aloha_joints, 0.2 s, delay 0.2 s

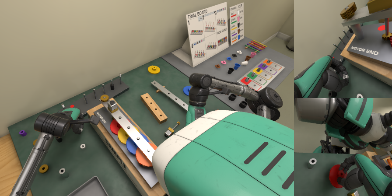R joints 92 74 -51 134 138 -100 -73, 305 -193 50, 0 0 -100, -79 61 0, 16, tips 15 31 125, 24 62 126, 6 61 125, -10 42 56, -22 42 51. L joints 99 55 -62 109 74 -76 25, 598 153 42, 0 0 -100, -89 46 0, 7, tips 16 -33 124, 23 -54 124, 5 -55 125, -10 -42 57, -21 -41 52. Torso joints 84. Base. Camera 201 189 621, 48 -46 -75, -62 -78 8
[1.727, 0.951, -1.079, 1.908, 1.287, -1.318, 0.430, 0.08, 0.016, -0.033, 0.124, 0.023, -0.054, 0.124, 0.005, -0.055, 0.125, -0.010, -0.042, 0.057, -0.021, -0.041, 0.052, 1.597, 1.299, -0.887, 2.335, 2.403, -1.751, -1.281, 0.16, 0.015, 0.031, 0.125, 0.024, 0.062, 0.126, 0.006, 0.061, 0.125, -0.010, 0.042, 0.056, -0.022, 0.042, 0.051, 0.084, 0.000, 0.000, 0.000]

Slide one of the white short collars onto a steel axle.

[1.797, 0.942, -1.091, 1.886, 1.330, -1.348, 0.426, 0.00, 0.013, -0.039, 0.122, 0.023, -0.053, 0.124, 0.006, -0.050, 0.123, -0.010, -0.042, 0.057, -0.021, -0.040, 0.052, 1.643, 1.254, -0.869, 2.257, 2.420, -1.782, -1.217, 0.01, 0.016, 0.042, 0.122, 0.023, 0.056, 0.124, 0.006, 0.057, 0.123, -0.010, 0.042, 0.056, -0.022, 0.042, 0.051, 0.082, 0.000, 0.000, 0.000]
